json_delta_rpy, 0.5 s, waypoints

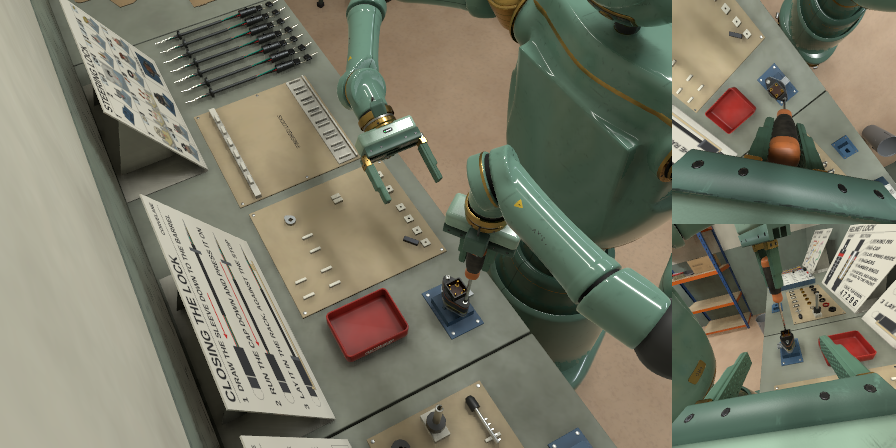R 386 -82 996, 2 94 -35, 100 -1 1, 95. L 386 117 1029, 0 0 -100, -57 82 0, 29. Base. Camera 793 514 1919, -22 -52 -82, -89 45 -5

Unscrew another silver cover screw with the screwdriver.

{"right": {"position": {"x": 0.7, "y": 0.2, "z": -0.2}}, "left": {"position": {"x": 1.7, "y": 0.8, "z": -3.3}, "rotation": {"roll": 0.2, "pitch": 0.5, "yaw": 66.9}, "grip": 0.00}, "base": {"forward": 0.3, "left": -0.1, "turn_left": 0.0}}
